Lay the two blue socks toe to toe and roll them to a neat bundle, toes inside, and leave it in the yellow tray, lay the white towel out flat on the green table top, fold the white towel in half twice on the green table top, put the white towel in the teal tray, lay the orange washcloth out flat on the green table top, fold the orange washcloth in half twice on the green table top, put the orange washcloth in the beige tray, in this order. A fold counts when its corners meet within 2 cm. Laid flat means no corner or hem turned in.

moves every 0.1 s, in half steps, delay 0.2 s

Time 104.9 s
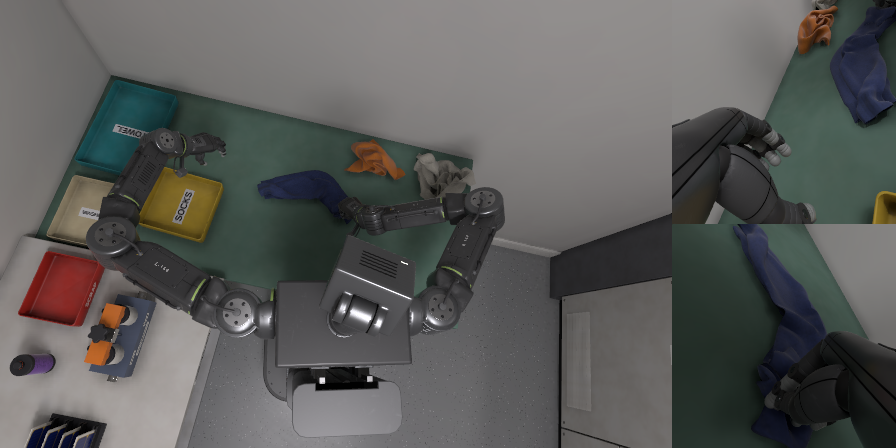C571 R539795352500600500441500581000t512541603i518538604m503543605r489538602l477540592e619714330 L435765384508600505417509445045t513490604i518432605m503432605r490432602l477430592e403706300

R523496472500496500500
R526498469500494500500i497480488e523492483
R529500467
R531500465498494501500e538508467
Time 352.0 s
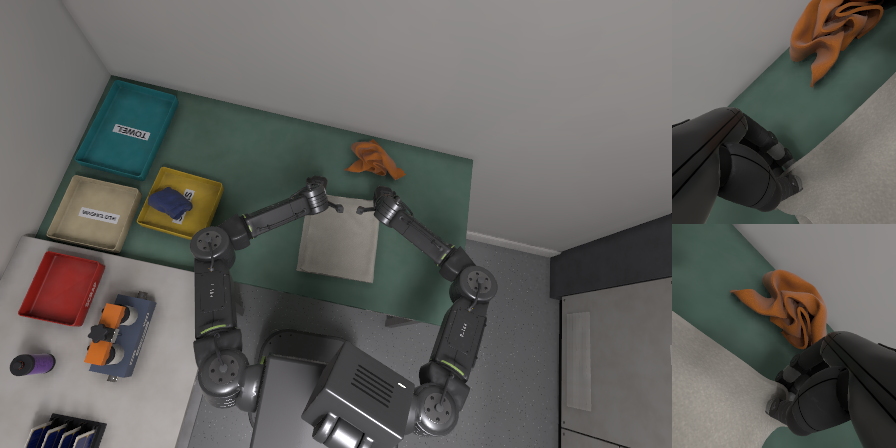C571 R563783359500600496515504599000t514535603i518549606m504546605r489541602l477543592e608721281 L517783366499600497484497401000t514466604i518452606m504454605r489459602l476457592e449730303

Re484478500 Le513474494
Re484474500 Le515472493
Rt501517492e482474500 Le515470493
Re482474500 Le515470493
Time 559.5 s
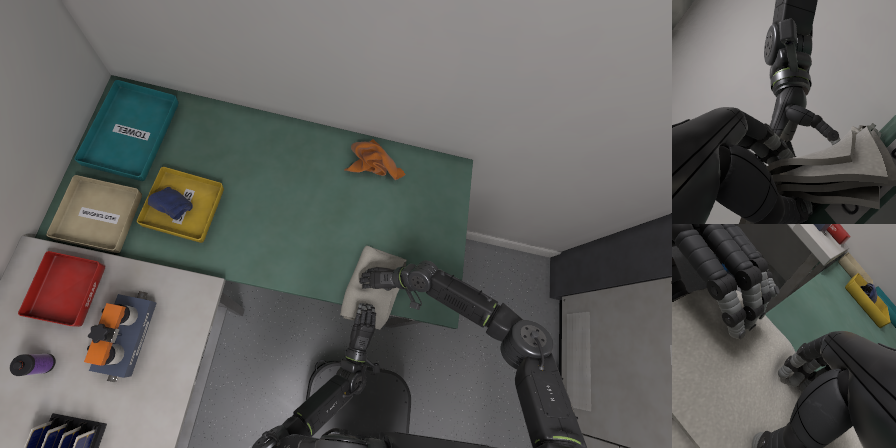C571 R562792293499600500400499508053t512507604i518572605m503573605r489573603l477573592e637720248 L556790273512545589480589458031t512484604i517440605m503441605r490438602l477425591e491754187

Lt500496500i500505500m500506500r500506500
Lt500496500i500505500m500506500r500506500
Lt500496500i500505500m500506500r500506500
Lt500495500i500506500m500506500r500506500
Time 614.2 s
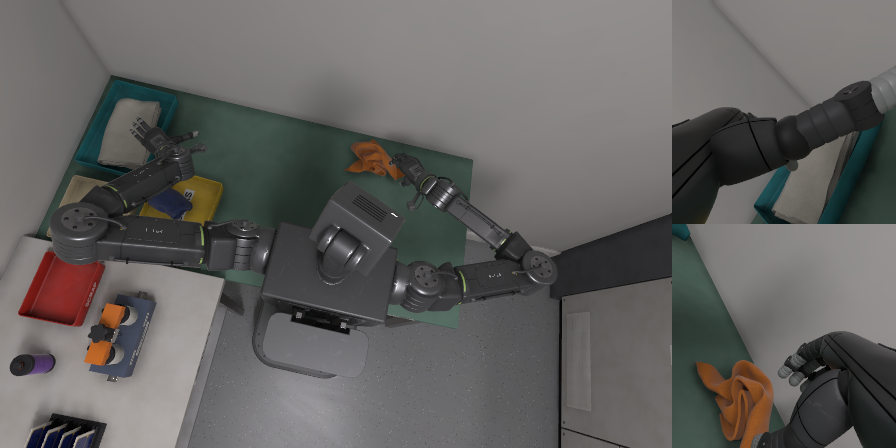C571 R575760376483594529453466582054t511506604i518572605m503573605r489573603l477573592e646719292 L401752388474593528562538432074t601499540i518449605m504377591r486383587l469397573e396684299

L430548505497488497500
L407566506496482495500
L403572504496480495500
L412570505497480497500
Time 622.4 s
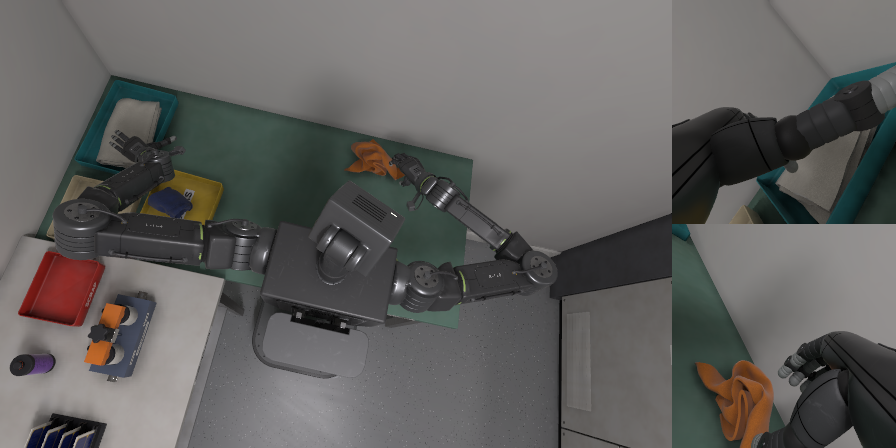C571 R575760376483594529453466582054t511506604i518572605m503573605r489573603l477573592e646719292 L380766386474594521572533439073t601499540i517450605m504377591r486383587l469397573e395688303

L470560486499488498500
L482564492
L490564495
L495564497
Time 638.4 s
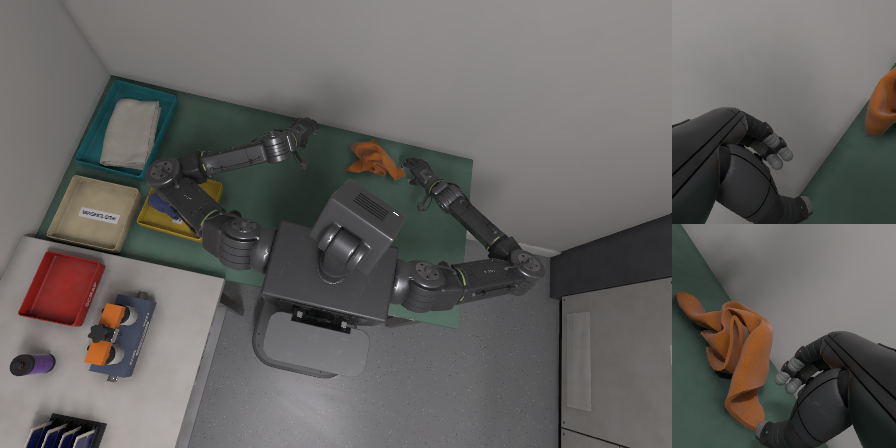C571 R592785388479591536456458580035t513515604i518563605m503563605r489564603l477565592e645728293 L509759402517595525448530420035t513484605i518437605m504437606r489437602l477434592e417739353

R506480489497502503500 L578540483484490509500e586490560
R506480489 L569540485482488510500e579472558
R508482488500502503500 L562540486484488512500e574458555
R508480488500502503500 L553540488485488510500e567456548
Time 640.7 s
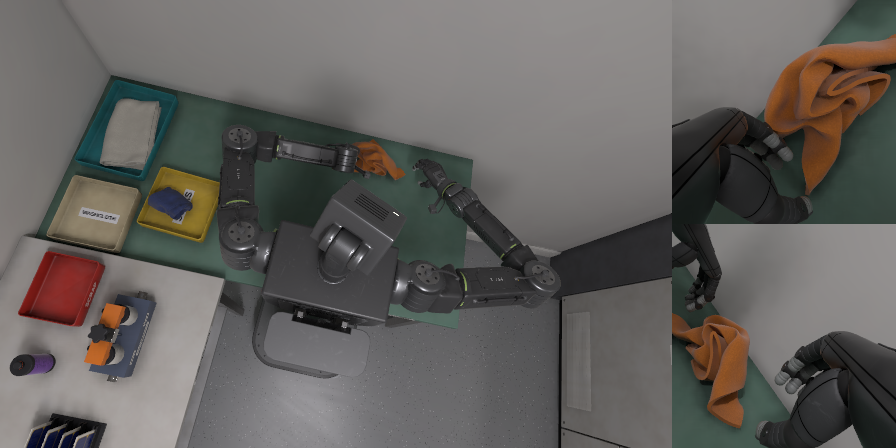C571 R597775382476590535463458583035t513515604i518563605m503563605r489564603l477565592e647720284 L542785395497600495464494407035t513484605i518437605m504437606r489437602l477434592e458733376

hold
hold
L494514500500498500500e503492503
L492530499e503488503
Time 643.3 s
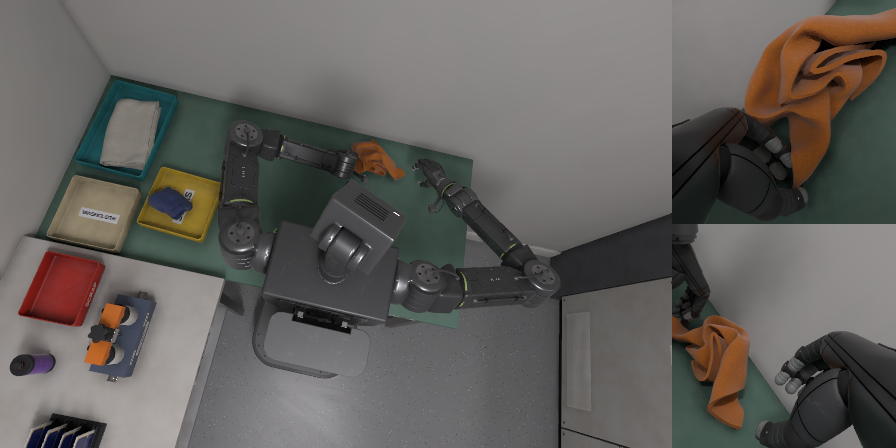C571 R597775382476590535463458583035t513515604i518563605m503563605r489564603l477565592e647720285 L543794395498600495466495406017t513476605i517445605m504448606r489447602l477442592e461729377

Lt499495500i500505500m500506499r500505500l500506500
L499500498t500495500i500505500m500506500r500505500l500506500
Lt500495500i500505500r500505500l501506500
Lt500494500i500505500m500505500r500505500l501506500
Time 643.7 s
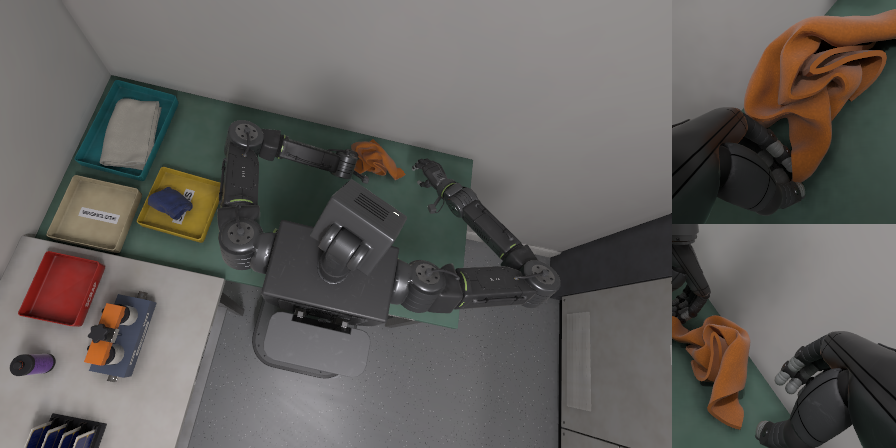C571 R597775382476590535463458583035t513515604i518563605m503563605r489564603l477565592e647720285 L543794395498600495466495406005t512471605i517450605m504456605r489453602l476450592e461729377

Lt500493500i500506500r500506500l500506499
Lt500492499i500506499l500505499
Li500507498
Lt500491497i500505498m500503498
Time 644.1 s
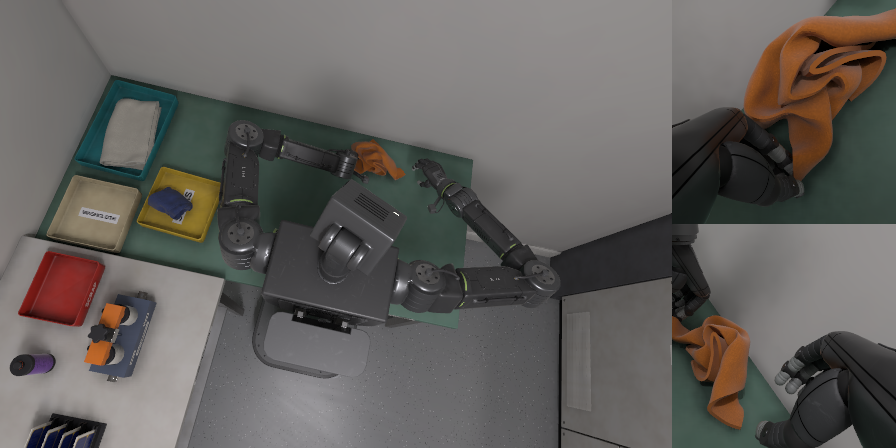C571 R597775382476590535463458583035t513515604i518563605m503563605r489564603l477565592e647720285 L543794395498600495466495406000t512469606i518454606m503459607r489459603l477457592e461729377

Lt501485495i499507497m500505497
L499498498t502479492i498510496m501506496
Lt503474489i498513495m501507496
L499496498t503475489i499514494
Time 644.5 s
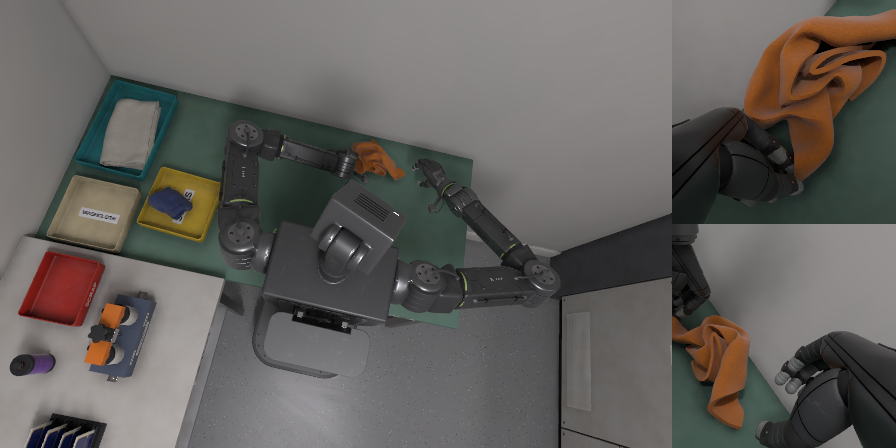C571 R597775382476590535463458583035t513515604i518563605m503563605r489564603l477565592e647720285 L543794395498600495466495406000t512466606i518455606m503462605r489462602l477460591e461729377

L497494500
L497490500503500500500
L497486500504502499500
L494476500506504498500
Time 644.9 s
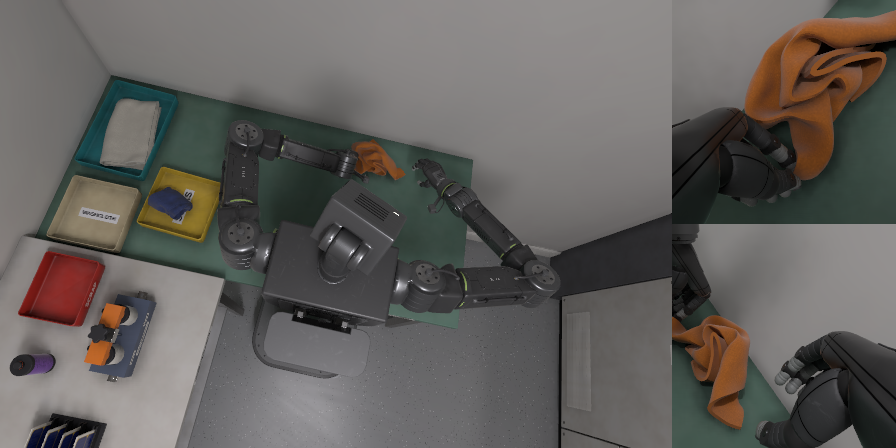C571 R597775382476590535463458583035t513515604i518563605m503563605r489564603l477565592e647720285 L543794395498600495466495406000t513462605i521455606m503465603r489462602l477460591e461729377

L493468501506504498500e491470505
L491462502506504498500e494456508
L493458501506504498500
R499498498 L493454501507506496500
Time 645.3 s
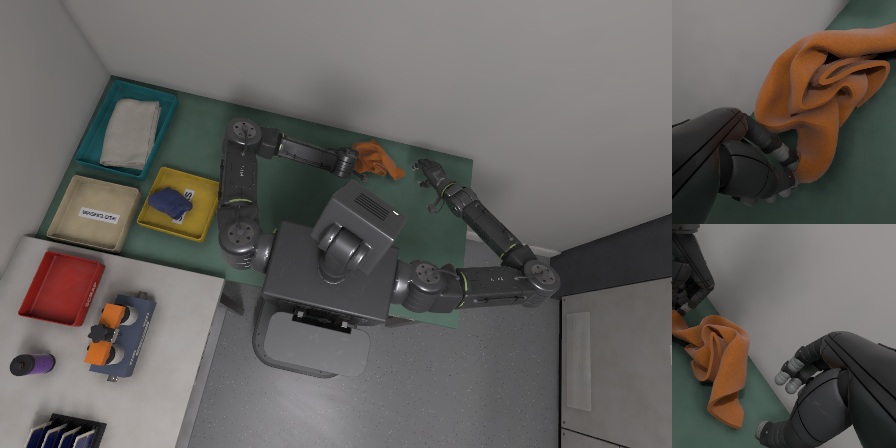C571 R597775382476590535463458583035t513515604i518563605m503563605r489564603l477565592e647720285 L542790395499600498465498407000t512461604i521455606m503465604r489462602l477460591e460727378

L493450501509508495500
L493448501512510495500e480468501
L491446502512512495500
L491440502512512495500
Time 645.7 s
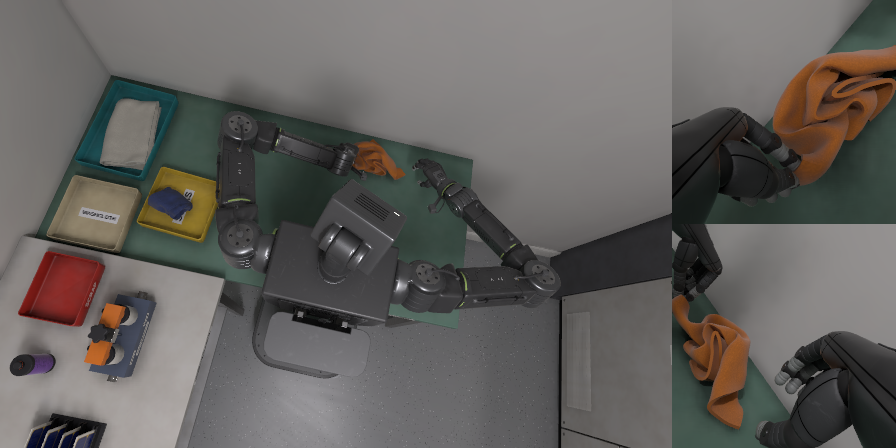C571 R597775382476590535463458583035t513515604i518563605m503563605r489564603l477565592e647720285 L542783396501600503461503408000t512461604i521455606m503465604r489462602l477460591e458721379

L490436501512510495500
L491428502512510495500
L491430502509510495500
L494446502507508496500e482470497
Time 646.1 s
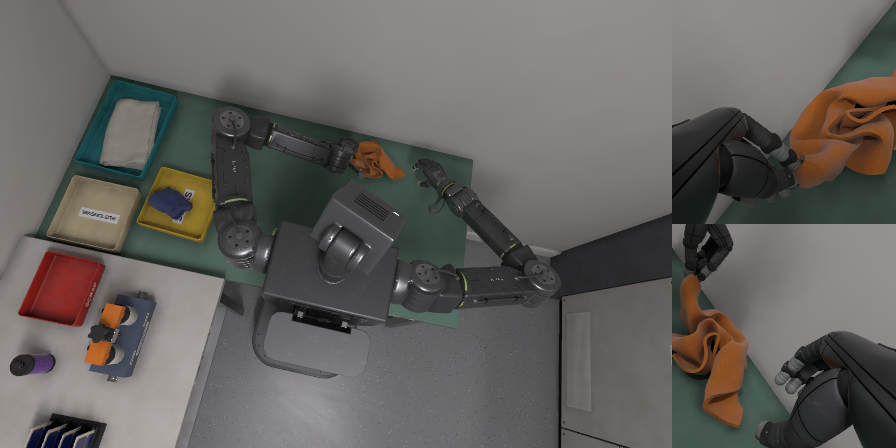C571 R597775382476590535463458583035t513515604i518563605m503563605r489564603l477565592e647720285 L541773397504599509456510411000t512461604i521455606m503465604r489462602l477460591e454716379

hold
hold
hold
hold
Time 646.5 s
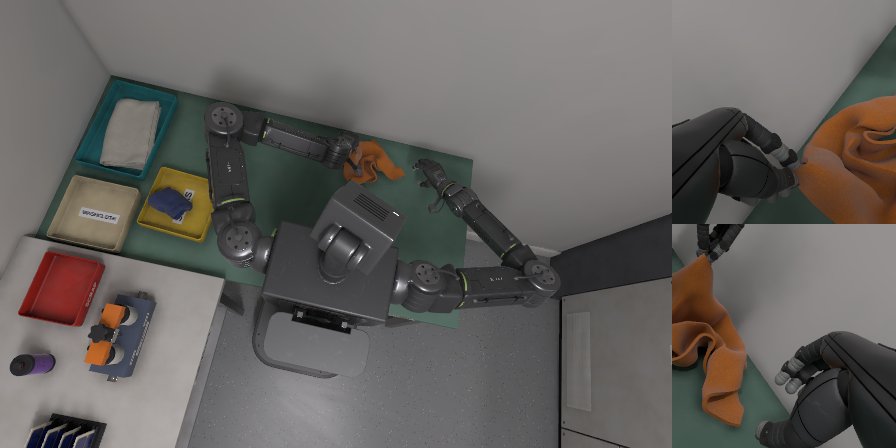C571 R597774382476590535463458583035t513515604i518563605m503563605r489564603l477565592e647719285 L540765397506599513453514413000t512461604i521455606m503464604r489462602l477460591e451711378

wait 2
L494474502503502497500
L491450505507504496500
L487430506510504494500
L482424507510504494500e472462489
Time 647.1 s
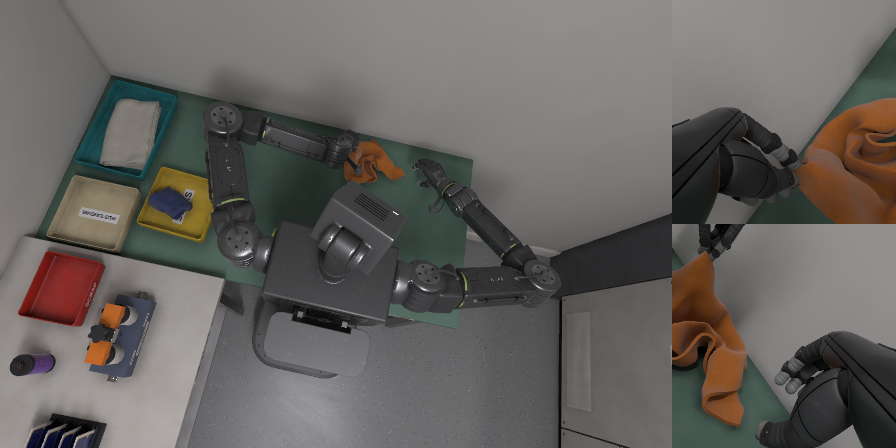C571 R597775382476590535463458583035t513515604i518563605m503563605r489564603l477565592e647719285 L540764398507599514452515414000t512461604i521455606m503464604r489462602l477460591e450710378

L481424508510504494500
L481424508510506494500
L482424510510506494500
L482424510510506494500
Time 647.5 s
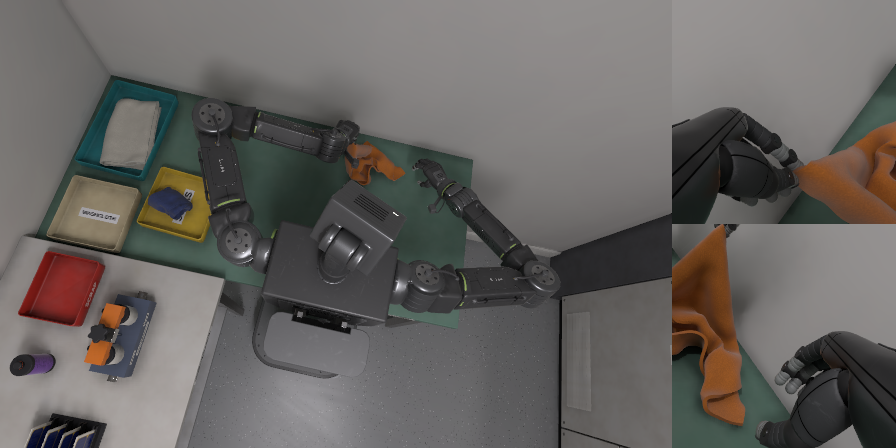C571 R597775382476590535463458583035t513515604i518563605m503563605r489564603l477565592e647720284 L538752399510598519451522416000t512460604i521455606m503464604r489462602l477460591e446705377

L484426509510504494500
L484426509510504494500e474470485
L484428506512504492500
L484428506512504492500
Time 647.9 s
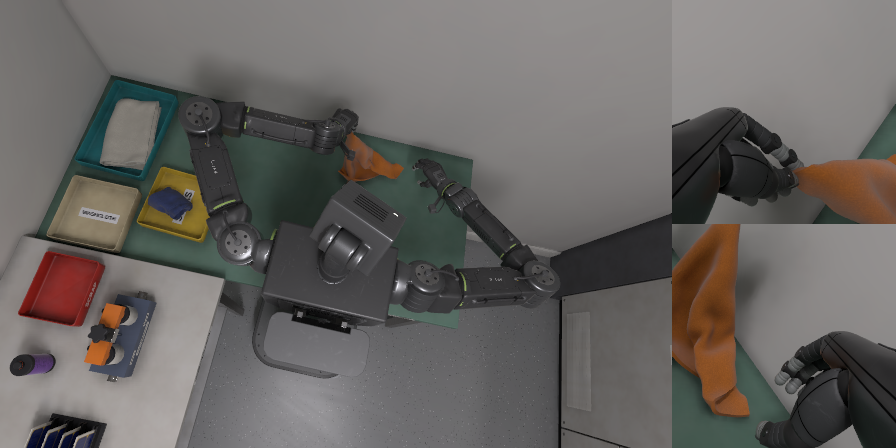C571 R597774382476590535463458583035t513515604i518563605m503563605r489564603l477565592e647720284 L535740401514596524449528419000t512460604i521455606m503464604r489462602l477460591e441700374

L481430506512504492500
L480430507510502494500
L480430507510502494500t503481491e474474482
L480430507510502494500
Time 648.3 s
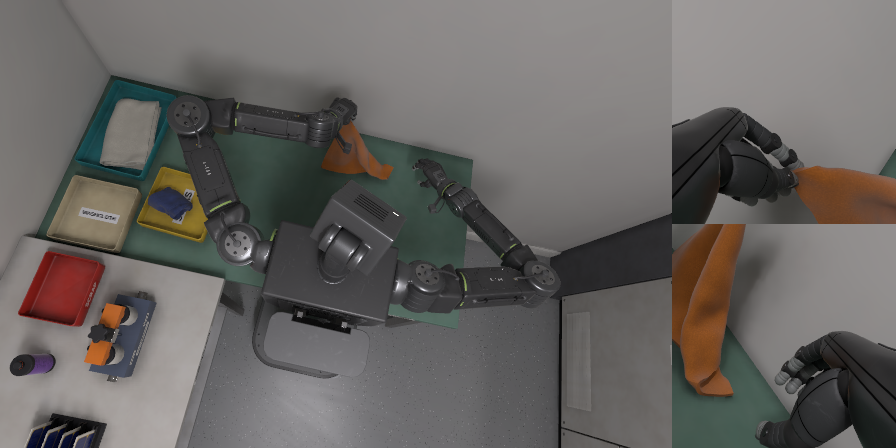C571 R597774382476590535463458583035t513515604i518563605m503563605r489564603l477565592e647720285 L533729403519594530449535422000t512460604i521455606m503464604r489462602l477460591e436696372

L480430507510502494500
L480432507510502494500
L480430507512502492500
L481434506511502491500
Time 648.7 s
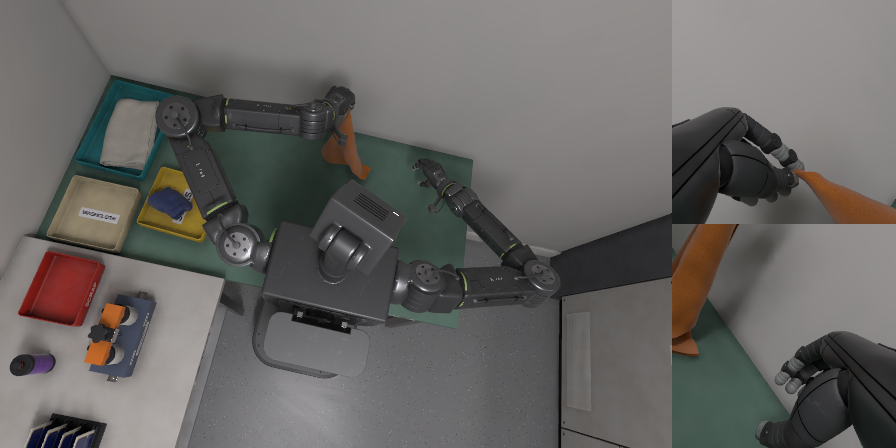C571 R597774382476590535463458583035t513515604i518563605m503563605r489564603l477565592e647719285 L530718404522591535449541425000t512460604i522455606m503464604r489462602l477460591e432693369

L484452503508502493500
L490472501
hold
hold
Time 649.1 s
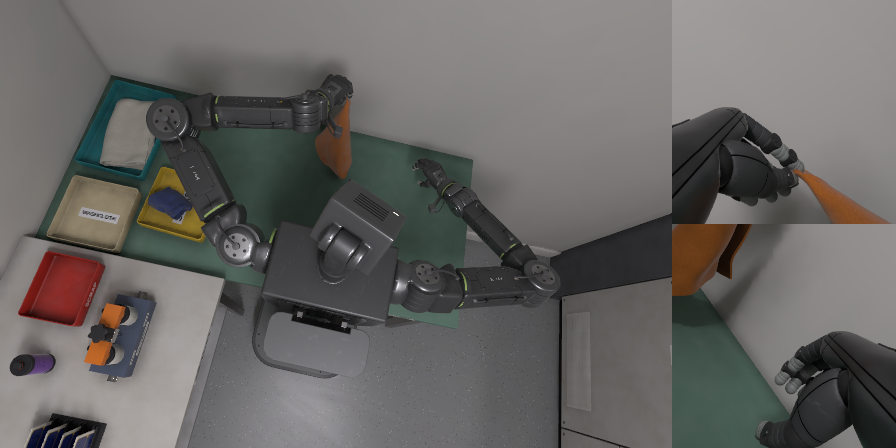C571 R597774382476590535463458583035t513515604i518563605m503563605r489564603l477565592e647719285 L528708405526588539450547427000t512460604i522455606m503464604r489462602l477460591e429691366

hold
hold
R497496497 L497496497
R497486497e500486503 L497486497e500482497
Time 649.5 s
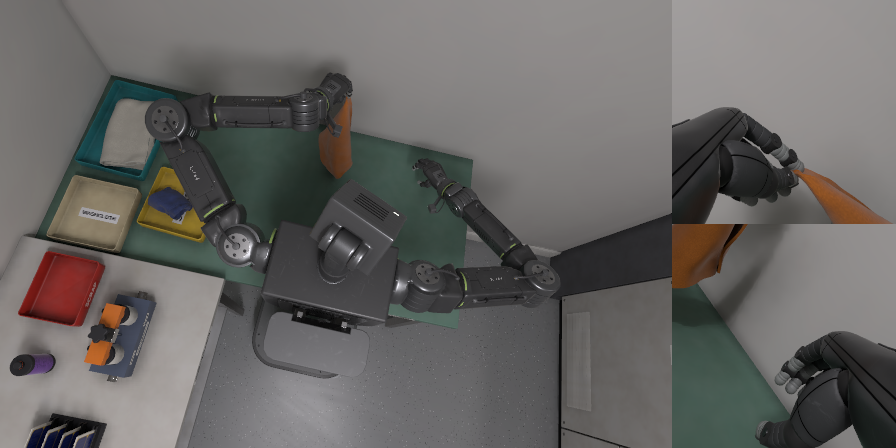C571 R597774382476590535463458583035t513515604i518563605m503563605r489564603l477565592e647719285 L528707406527588539450547428000t512460604i522455606m503464604r489462602l477460591e428690366

R497468497e500470503 L499468498e502464499
R499450498e500452503 L499450498e502448499
R499436498e500442503 L497434497e503440500
R499428498e501436502 L497428497e503436500
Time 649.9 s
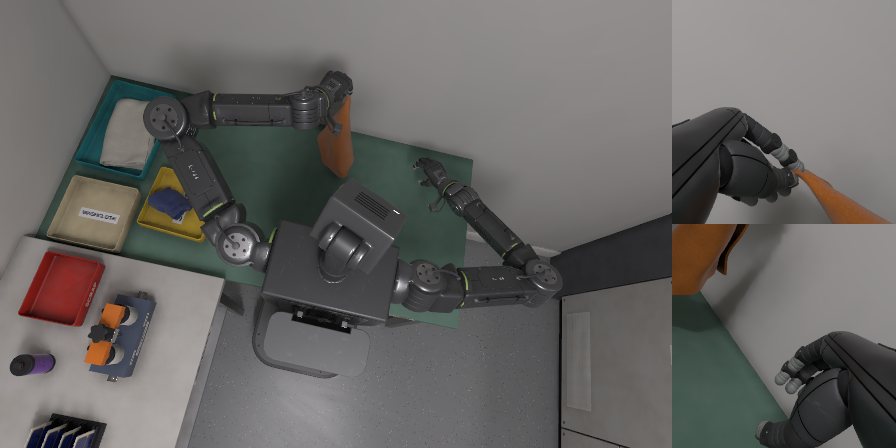C571 R597772382476590535463458583035t513515604i518563605m503563605r489564603l477565592e647718285 L528705406527588539450547428000t512460604i522455606m503464604r489462602l477460591e428688366

R496432498e500438503 L497432497e503438500
R496440498e500442503 L499442498e501442502
R496456498e500452506 L499458498e501452502
hold
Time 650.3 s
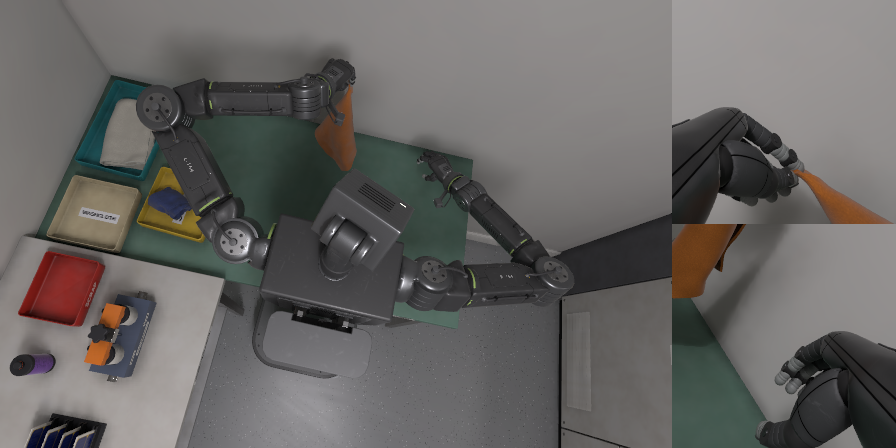C571 R597761382476590535463458583035t513515604i518563605m503563605r489564603l477565592e647708284 L528694405527588539450547428000t512460604i522455606m503464604r489462602l477460591e428678366

R499488498
R499496498
hold
L497496497
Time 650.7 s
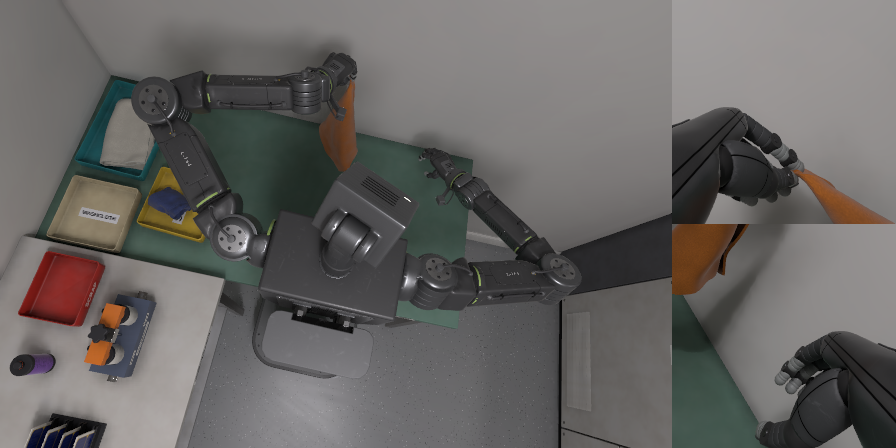C571 R597757382476590535463458583035t513515604i518563605m503563605r489564603l477565592e647702285 L528690406527588539450547428000t512460604i522455606m503464604r489462602l477460591e428672366

hold
hold
hold
hold
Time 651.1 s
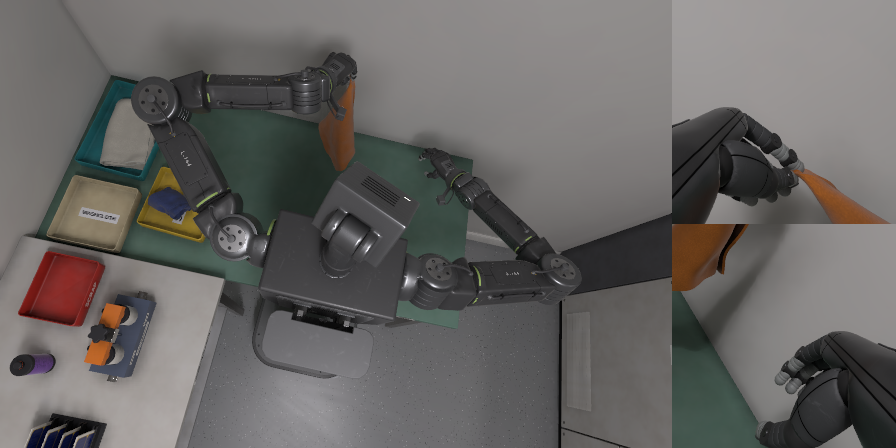C571 R597757382476590535463458583035t513515604i518563605m503563605r489564603l477565592e647702285 L528690405527588539450547428000t512460604i522455606m503464604r489462602l477460591e428672366

hold
hold
hold
hold
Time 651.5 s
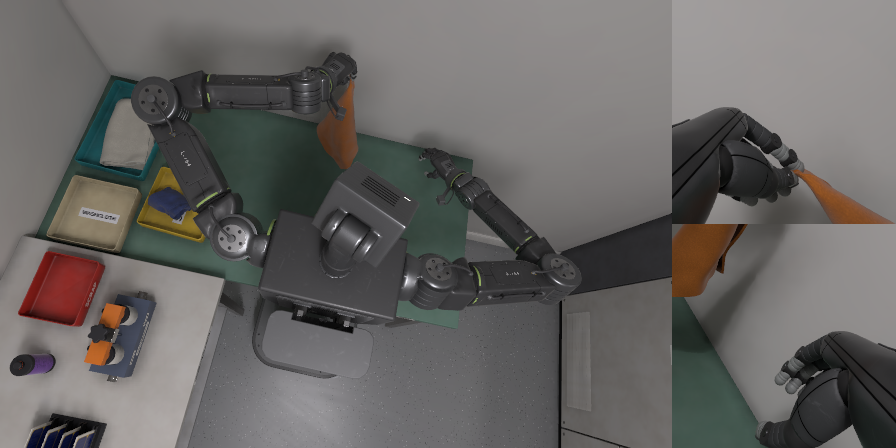C571 R597757382476590535463458583035t513515604i518563605m503563605r489564603l477565592e647702285 L528690405527588539450547428000t512460604i522455606m503464604r489462602l477460591e428672366

hold
hold
hold
hold
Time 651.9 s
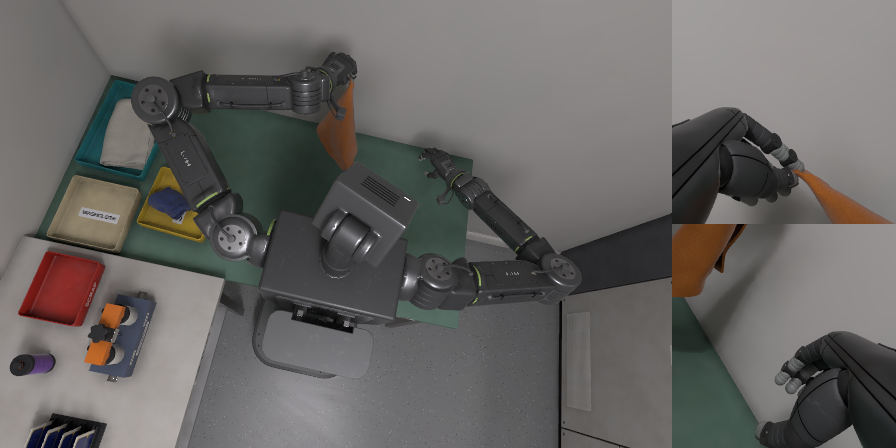C571 R597757382476590535463458583035t513515604i518563605m503563605r489564603l477565592e647702285 L528690405527588539450547428000t512460604i522455606m503464604r489462602l477460591e428672366

B498499500
B492495500
B483489500
B474484500
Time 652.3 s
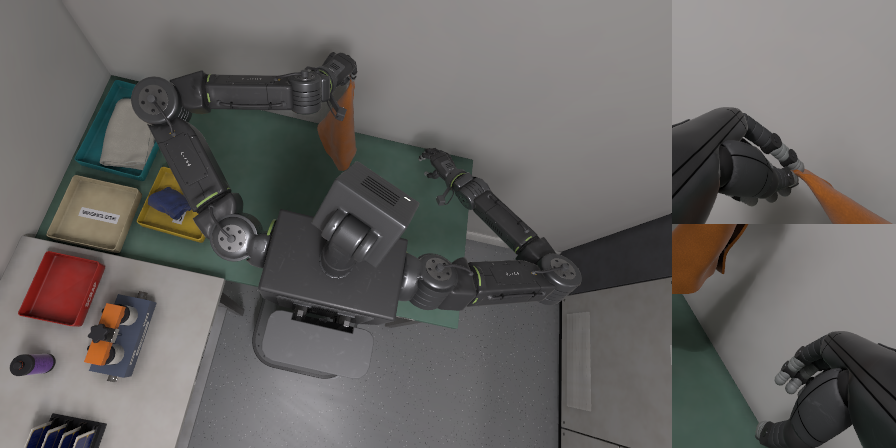C571 R597757382476590535463458583035t513515604i518563605m503563605r489564603l477565592e647702284 L528690405527588539450547428000t512460604i522455606m503464604r489462602l477460591e428672365

B467479500
B461475500
B455471500
B450468500
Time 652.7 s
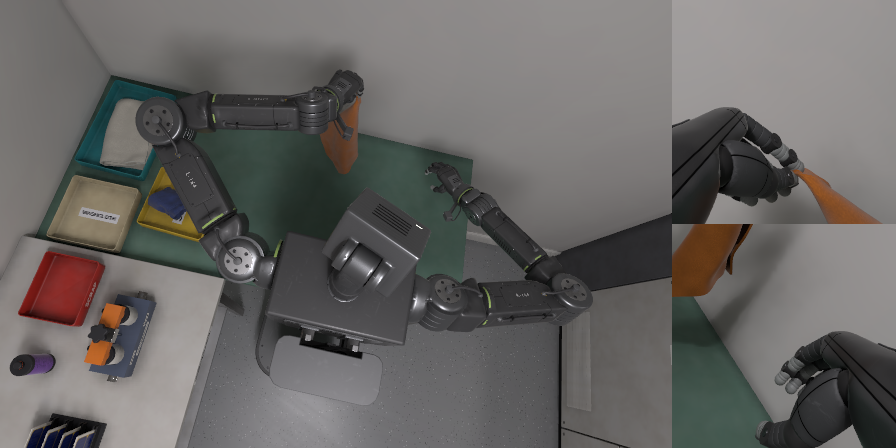C571 R602757368476590535463458583035t513515604i518563605m503563605r489564603l477565592e651702272 L533690391527588539450548428000t512460604i522455606m503464604r489462602l477460591e432672354

B446466500
B444465500
B443464500
B443464500
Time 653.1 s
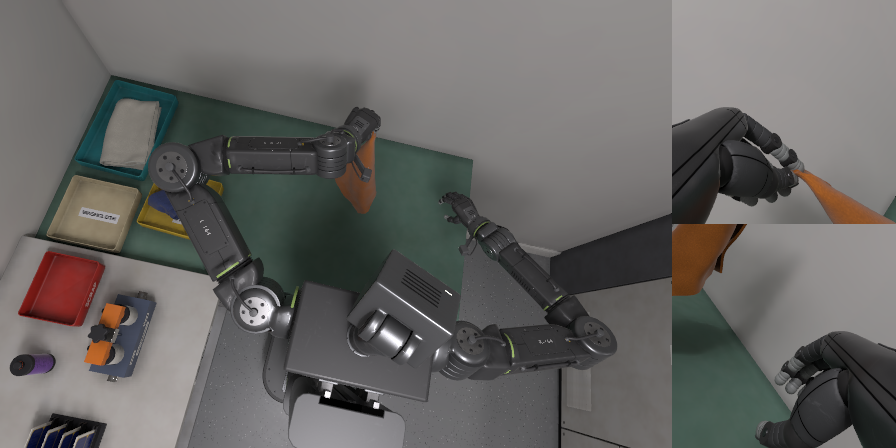C571 R611757343476590535463458583035t513515604i518563605m503563605r489564603l477565592e660702249 L542690366527588539450547428000t512460604i522455606m503464604r489462602l477460591e441672330

B445465500
B448467500
B451470500
B456473500
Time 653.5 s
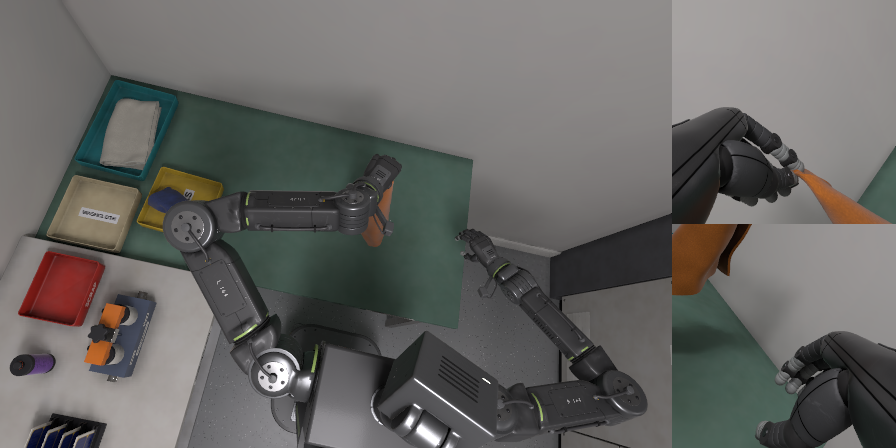C571 R621757316476590535463458583035t513515604i518563605m503563605r489564603l477565592e670702221 L552690338526588539450547428000t512460604i522455606m503464604r489462602l477460591e451672302

B463476500
B470481500
B477486500
B485491500
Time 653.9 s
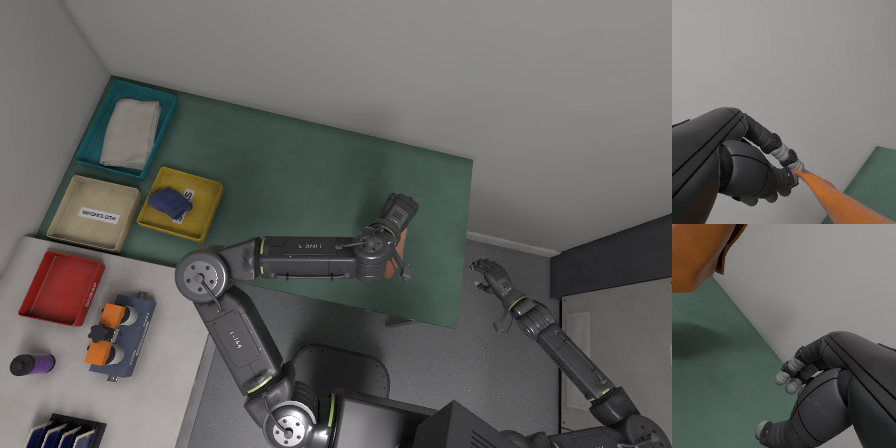C571 R629757295476590536463458583035t513515604i518563605m503563605r489564603l477565592e678702200 L560689318526588539450548428000t512460604i522455606m503464604r489462602l477460591e459672281

hold
hold
hold
hold
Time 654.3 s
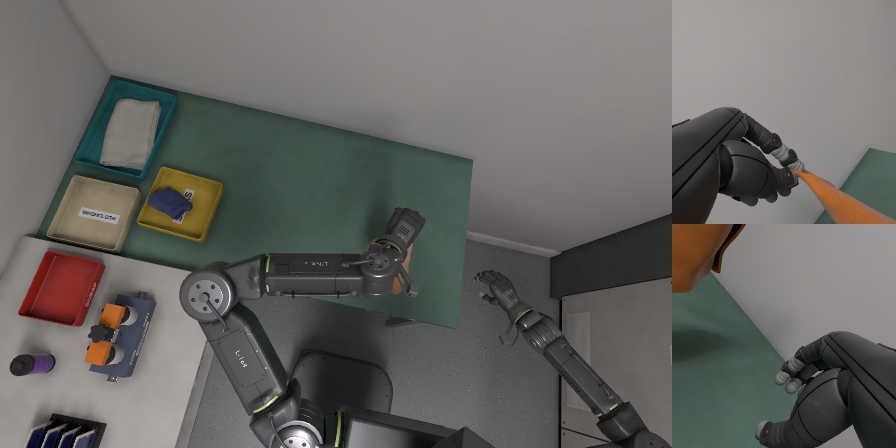C571 R631757289476590535463458583035t513515604i518563605m503563605r489564603l477565592e681702192 L562690312526588539450548428000t512460604i522455606m503464604r489462602l477460591e462672273

hold
hold
hold
hold
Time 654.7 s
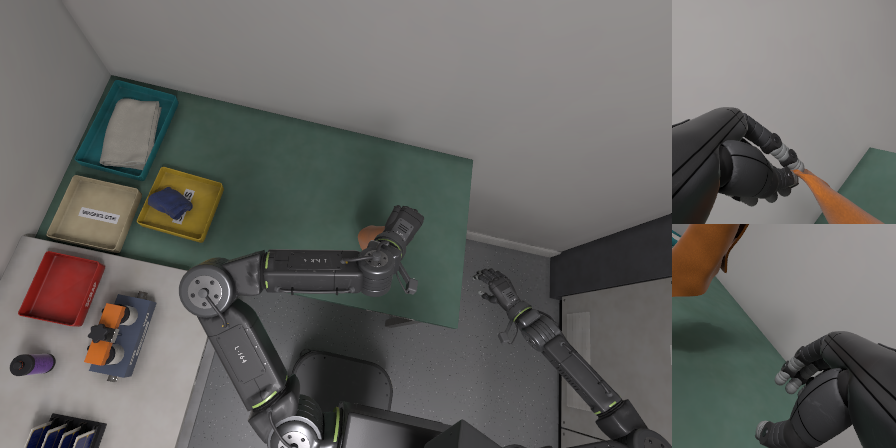C571 R631757290476590535463458583035t513515604i518563605m503563605r489564603l477565592e681702192 L561690313527588539450547428000t512460604i522455606m503464604r489462602l477460591e462672273

hold
hold
hold
hold
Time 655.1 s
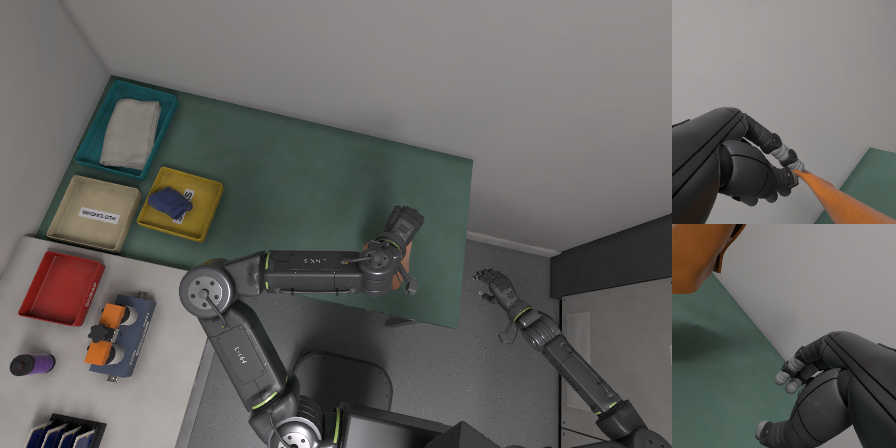C571 R630757290476590535463458583035t513515604i518563605m503563605r489564603l477565592e681702192 L561690313527588539450547428000t512460604i522455606m503464604r489462602l477460591e462672273

hold
hold
hold
hold
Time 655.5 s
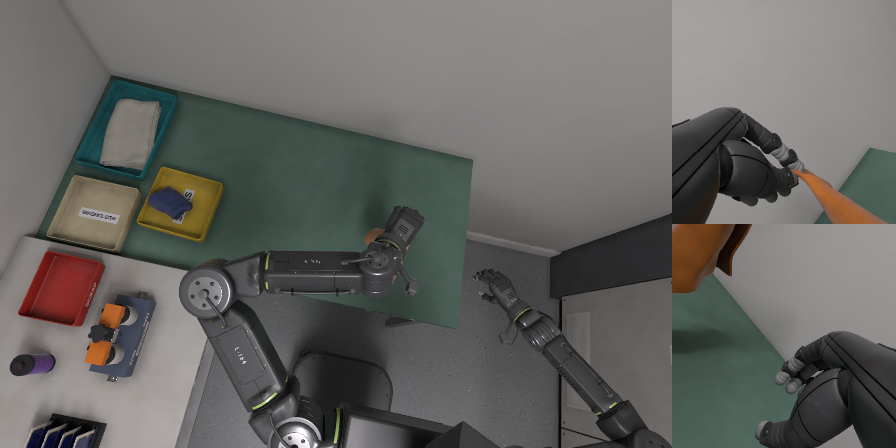C571 R630757290476590535463458583035t513515604i518563605m503563605r489564603l477565592e681702192 L561690313527588539450547428000t512460604i522455606m503464604r489462602l477460591e462672273

hold
hold
hold
hold
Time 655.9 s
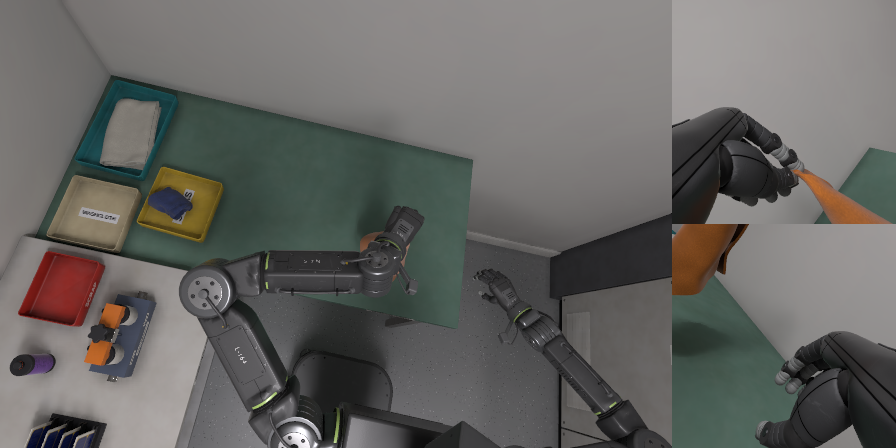C571 R630757290476590535463458583035t513515604i518563605m503563605r489564603l477565592e681702192 L561690313527588539450547428000t512460604i522455606m503464604r489462602l477460591e462672273

hold
hold
hold
hold
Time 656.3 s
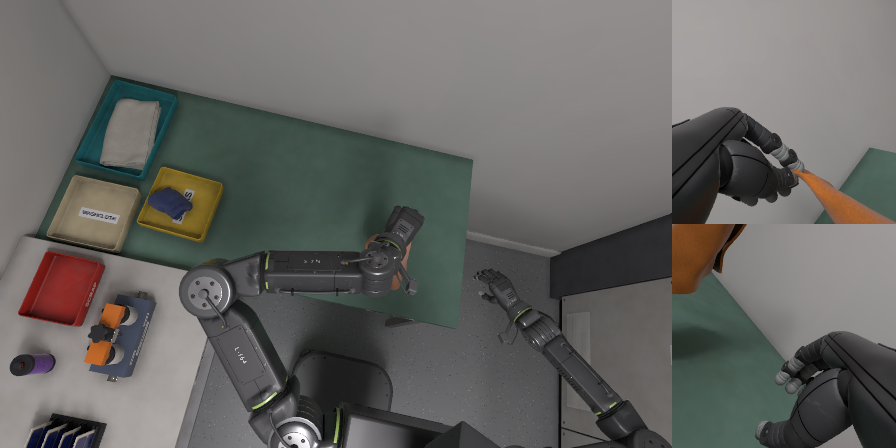C571 R630757290476590535463458583035t513515604i518563605m503563605r489564603l477565592e681702192 L561690313527588539450547428000t512460604i522455606m503464604r489462602l477460591e462672273

hold
hold
hold
hold
